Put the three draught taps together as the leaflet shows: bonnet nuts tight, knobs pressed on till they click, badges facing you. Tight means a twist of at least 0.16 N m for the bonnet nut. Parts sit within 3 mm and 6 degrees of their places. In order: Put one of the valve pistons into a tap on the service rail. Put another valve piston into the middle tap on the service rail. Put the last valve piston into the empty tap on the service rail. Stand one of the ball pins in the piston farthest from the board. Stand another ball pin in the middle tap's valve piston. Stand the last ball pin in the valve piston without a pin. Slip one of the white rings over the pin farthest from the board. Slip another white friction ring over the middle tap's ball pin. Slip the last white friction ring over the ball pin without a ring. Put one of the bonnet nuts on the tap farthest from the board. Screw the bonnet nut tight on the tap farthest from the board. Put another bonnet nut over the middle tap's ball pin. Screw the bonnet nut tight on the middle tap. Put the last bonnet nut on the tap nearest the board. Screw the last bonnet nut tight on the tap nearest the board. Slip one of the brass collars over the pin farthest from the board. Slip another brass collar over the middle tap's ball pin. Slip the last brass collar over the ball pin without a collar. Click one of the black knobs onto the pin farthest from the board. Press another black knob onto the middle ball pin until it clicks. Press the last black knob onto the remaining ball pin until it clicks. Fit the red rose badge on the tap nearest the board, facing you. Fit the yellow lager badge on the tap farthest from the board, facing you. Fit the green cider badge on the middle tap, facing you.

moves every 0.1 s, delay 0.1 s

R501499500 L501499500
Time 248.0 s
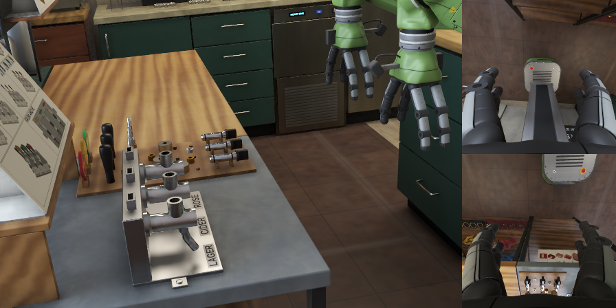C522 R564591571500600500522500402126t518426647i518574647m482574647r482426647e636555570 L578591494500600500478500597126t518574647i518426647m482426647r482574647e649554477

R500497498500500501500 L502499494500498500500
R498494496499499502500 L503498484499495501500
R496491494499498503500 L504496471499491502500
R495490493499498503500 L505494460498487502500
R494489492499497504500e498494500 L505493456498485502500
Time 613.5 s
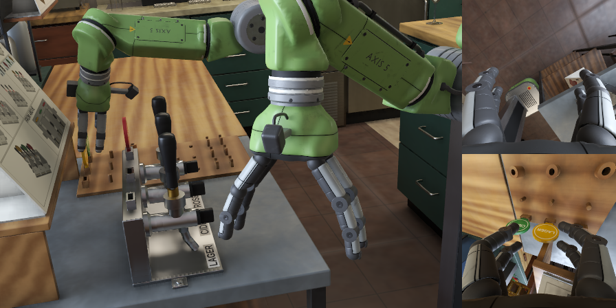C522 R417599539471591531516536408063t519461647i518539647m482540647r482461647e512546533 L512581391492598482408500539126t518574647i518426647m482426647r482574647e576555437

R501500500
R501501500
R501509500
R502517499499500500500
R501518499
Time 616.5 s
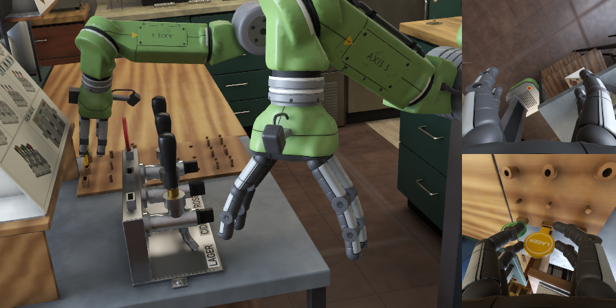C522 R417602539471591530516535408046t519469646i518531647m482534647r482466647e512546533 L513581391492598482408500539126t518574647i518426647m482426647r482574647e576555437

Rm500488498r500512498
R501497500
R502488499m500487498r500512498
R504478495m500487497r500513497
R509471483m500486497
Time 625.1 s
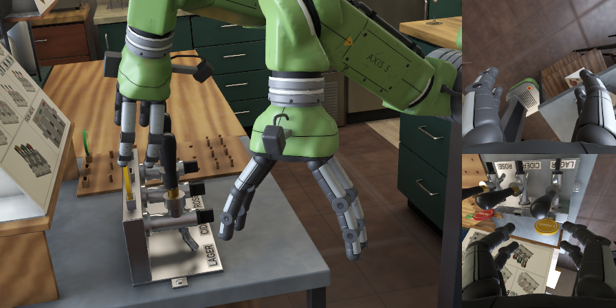C522 R461561441471592528517533407076t519454647i518546647m482546647r482454647e526522483 L513581390492598482408500539126t518574647i518426647m482426647r482574647e576555437

R495456519500501499500t500505500i500495500m500495500r500505500
R490467532498501499500t500505500
R486486543497500499500t500501500i500499500m500499500r500501500
R483504548497500499500t500509500i500488499m500488499r500512499
R482514550497501499500t500502500i500498500m500498500r500501500
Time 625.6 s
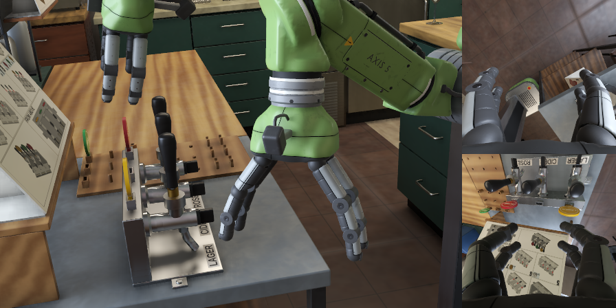C522 R454549458472593523517529406064t519460647i518540647m482539647r482461647e523521493 L513581390492598482408500539126t518574647i518426647m482426647r482574647e576555437

R483518548497501499500t500507499i500489499m500490499r500510499
R484519547497500500500t500497500i500504500m500504500r500496500
R484520547496500500500
R484519547496500499500
R484519548497500499500
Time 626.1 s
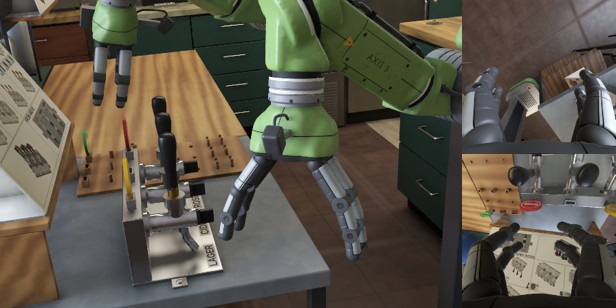C522 R444560484474595516517521404063t519461647i518539646m482539646r482461646e519535510 L513581390492598482408500539126t518574647i518426647m482426647r482574647e576555437

R484519548497500500500
R484519547496500500500
R483519547496500500500
R484519547497500500500
R484519546497500500500
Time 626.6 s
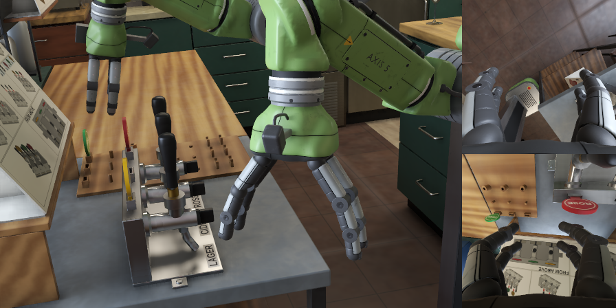C522 R434571509475596510517515403064t519460647i518540646m482539646r482460646e517543524 L512581391492598482408500539126t518574647i518426647m482426647r482574647e576555437

R484518546496500500500
R484518547496501500500
R484518546496501500500
R484519546496500500500
R484519546496500500500
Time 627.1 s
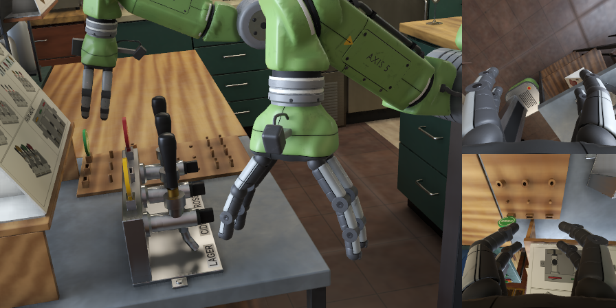C522 R424582534476597502517507402064t519460647i518540646m482539646r482460646e512544538 L512581391492598482408500539126t518574647i518426647m482426647r482574647e576555437

R484518547497500500500
R484519545497500501500
R487524538497500501500
R490528529498500501500
R495524516499500501500
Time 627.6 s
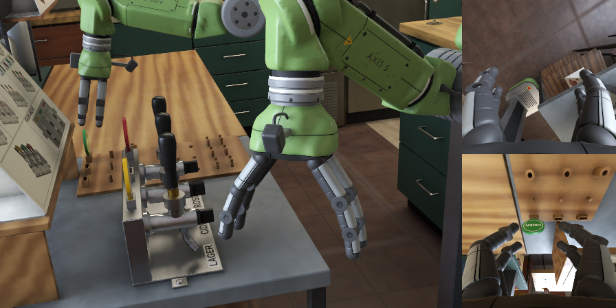C522 R415593555477597497517501401064t519460647i518540646m482539646r482460646e507540548 L512581391492598482408500539126t518574647i518426647m482426647r482574647e576555437

R499517505
R501508499
hold
R502499499
R501499500500500500500e498492500 Le499501499
